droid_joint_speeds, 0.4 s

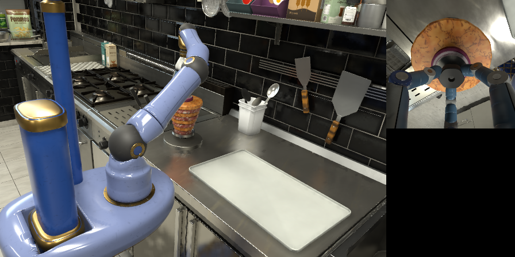R joints -3 58 85 58 -60 103 -141, 515 317 264, 0 0 -100, -91 -42 0, 31, tips 0 -23 145, 22 12 146, -18 11 145. Torso joints 591. Base. Camera -312 -729 673, 59 69 -41, 78 -63 6

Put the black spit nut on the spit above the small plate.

[-0.04, -0.11, -0.25, -0.04, 0.20, -0.09, 1.87, 0.89, 0.000, 0.000, 0.000, 0.000, 0.000, 0.000, 0.000, 0.000, 0.000, 0.000, 0.000, 0.000, 0.000]
